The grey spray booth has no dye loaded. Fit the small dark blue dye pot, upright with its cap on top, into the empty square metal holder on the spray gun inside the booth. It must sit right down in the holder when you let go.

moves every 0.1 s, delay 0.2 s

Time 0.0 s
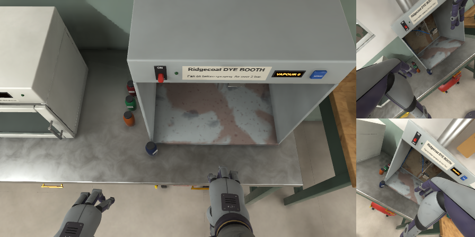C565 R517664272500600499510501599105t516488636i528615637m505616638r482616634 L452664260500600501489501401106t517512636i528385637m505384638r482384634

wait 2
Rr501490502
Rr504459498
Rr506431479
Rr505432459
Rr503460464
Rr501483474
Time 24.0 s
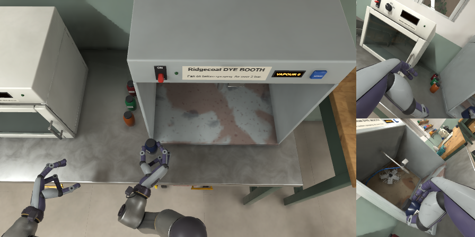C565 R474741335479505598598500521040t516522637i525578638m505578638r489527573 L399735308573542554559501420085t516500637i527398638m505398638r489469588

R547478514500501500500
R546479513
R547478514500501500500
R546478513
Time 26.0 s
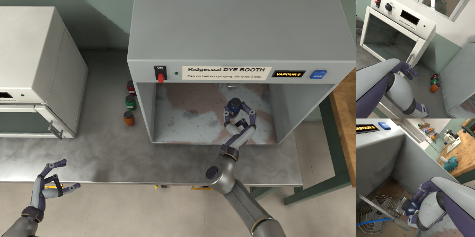C565 R546703356480505598598500520040t516522637i525578638m506578638r489527571 L400735308573542554559501420085t516500637i527398638m505398638r489469588

R504462515500493500500
R505467520500494500500
R505480529500496500500
R506491535
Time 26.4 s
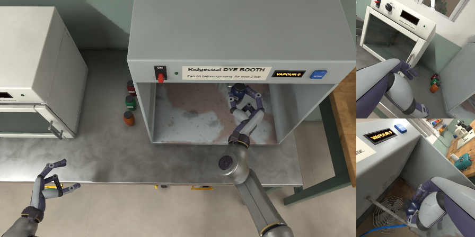C565 R547687362470505595595500530040t516522637i525578638m505578638r489527571 L399735308573542554559501420085t516500637i527398638m506398638r489469588

R506499536
R506501532 L500500500
R504503526
R503503520
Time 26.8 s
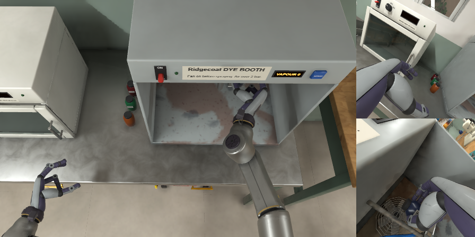C565 R550684377467505594594500533039t517522637i525578638m506578638r489527571 L400735308573542554559501420085t516500637i527398638m505398638r489469588

R502502510
R501501503
hold
hold
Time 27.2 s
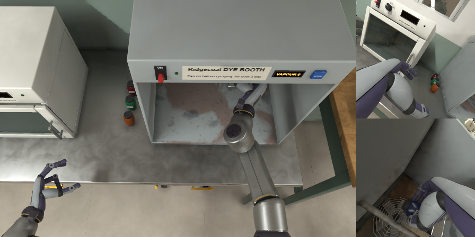C565 R551685384467505594594500533039t517522637i525578638m506578638r489527571 L400735308573542554559501420085t516500637i527398638m505398638r489469588

R500500500
R499502501
R499503501500499500500
R500504500
R501505500
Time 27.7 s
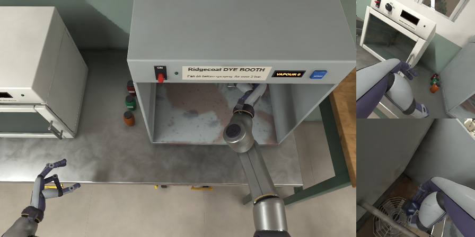C565 R551685384467505594595500533039t517522637i525578638m505578638r489527571 L400735308573542554559501420085t516500637i527398638m505398638r489469588

R500505500
R499506500
R499505500
R500506500
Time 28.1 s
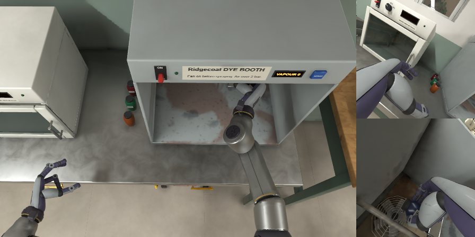C565 R551687384467505594594500533039t517522637i525578638m506578638r489527571 L400735308573542554559501420085t516500637i527398638m505398638r489469588

R500505500
R500505500
R500505500
R500506500
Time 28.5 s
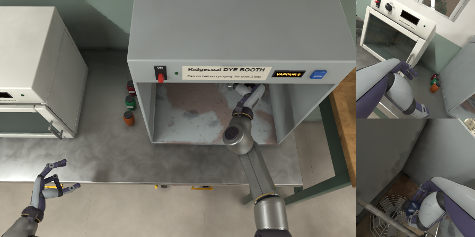C565 R551690384467505594594500533039t517522637i525578638m506578638r489527571 L400735308573542554559501420085t516500637i527398638m506398638r489469588

R500506500
R500505500
R500505500
R500506500
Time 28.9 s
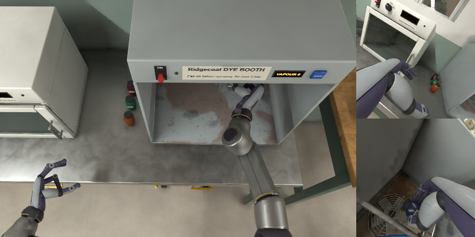C565 R551692384467505594594500533039t517522637i525578638m505578638r489527571 L400735308573542554559501420085t516500637i527398638m506398638r489469588

R500506500
R500505500
R500507501
R500500501
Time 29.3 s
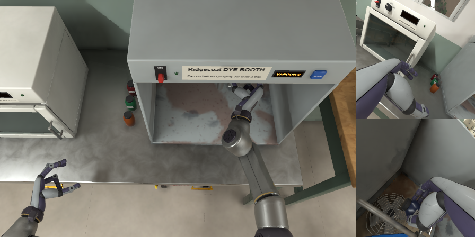C565 R551694384467505594594500533039t517522637i525578638m506578638r489527571 L400735308573542554559501420085t516500637i527398638m506398638r489469588

Rt501534490m500483494r500500499
hold
hold
hold
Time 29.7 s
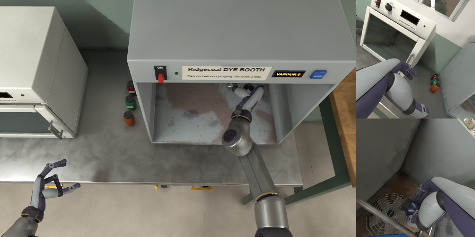C565 R551694384467505594594500533039t517522637i525578638m506578638r489527571 L400735308573542554559501420085t516500637i527398638m506398638r489469588

hold
Rt500523495i499487497m500488496
Rt500505499i500497499m500497499
Rt500499500i500501500m500501500
Rt500499500i500502500m500502500
Rt500499500i500502500m500502500
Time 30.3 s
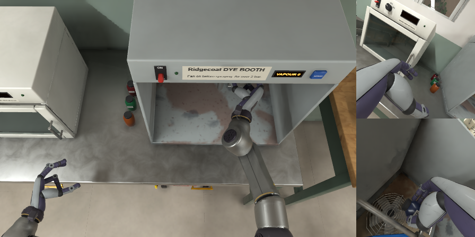C565 R551694384467505594594500533042t517520637i525578638m505579638r489527570 L400735308573542554559501420085t516500637i527398638m505398638r489469588

Rt500499500i500502500m500502500
Rt500495500i501507500m500506500r500500505
Rt500489500i501512500m500511500r500501510
Rt500488500i501513500m500513500r500501510
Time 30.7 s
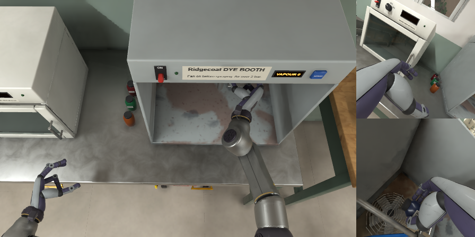C565 R551694384467505594594500533047t517518637i525581638m505582638r489527571 L400735308573542554559501420085t516500637i527398638m505398638r489469588

Rt500493500r500502510
Rr500502508
Rr500502506
R501499498
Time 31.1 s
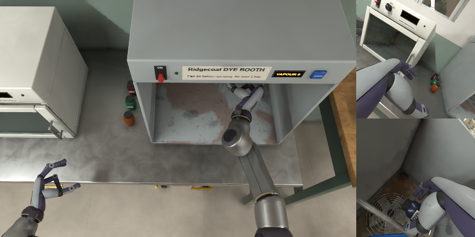C565 R551694384467505594594500533071t516507637i526595638m506595638r489529583 L400735308573542554559501420085t516500637i527398638m506398638r489469588

R504498490
R507498480
R509496471r500500501
R510496463500501500500
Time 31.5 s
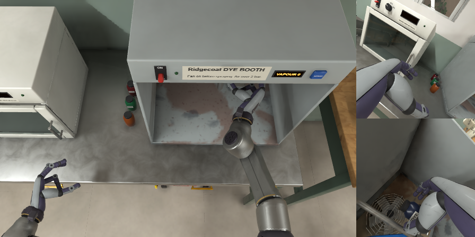C565 R552694381467505594594500533072t516507637i527595638m505596638r489530587 L400735308573542554559501420085t516500637i527398638m505398638r489469588

R508497457500503500500
R503499454499504500500
R499499452499505500500
R498500452500505500500
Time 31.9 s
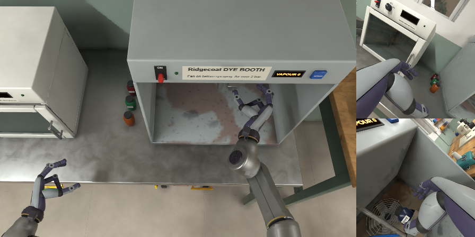C565 R556693364470505595595500530072t516507637i527595638m505596638r489530588 L400735308573542554559501419085t516500637i527398638m505398638r489469588

R498500457500505500500
R499500462499504500500
R499500467499504500500
R499500476500503500500
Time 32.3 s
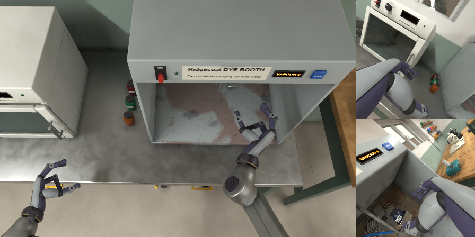C565 R555692344477505597597500523072t516507637i527595638m505596638r489530588 L399735308573542554559501419085t516500637i527398638m506398638r489469588

R499501488
hold
hold
R500499500
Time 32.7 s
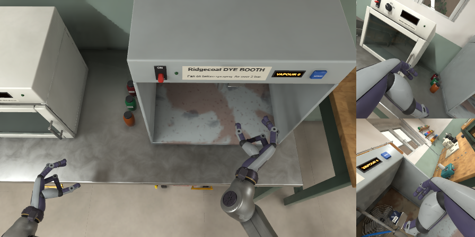C565 R555693335480505598598500520072t516507637i527595638m505596638r489530588 L399735308573542554559501420085t516500637i527398638m505398638r489469588

hold
hold
hold
hold
hold
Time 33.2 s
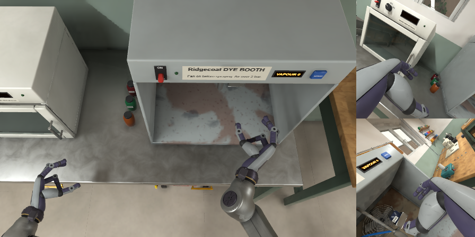C565 R555692335480505598598500520072t516507637i527595638m506596638r489530588 L400735308573542554559501420085t516500637i527398638m506398638r489469588

hold
hold
hold
hold
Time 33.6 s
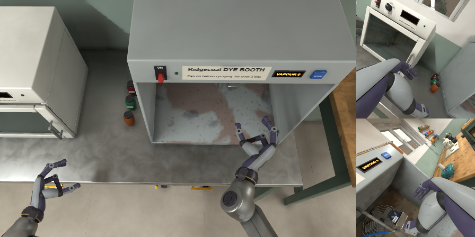C565 R555692335480505598598500520072t516507637i527595638m505596638r489530588 L400735308573542554559501420085t516500637i527398638m506398638r489469588

hold
hold
hold
hold
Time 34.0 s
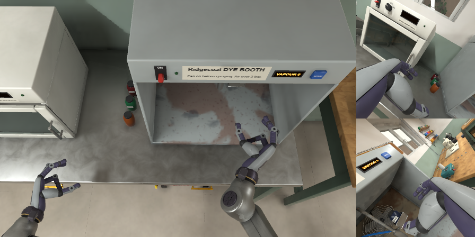C565 R555692335480505598598500520072t516507637i527595638m505596638r489530588 L400735308573542554559501420085t516500637i527398638m506398638r489469588

done
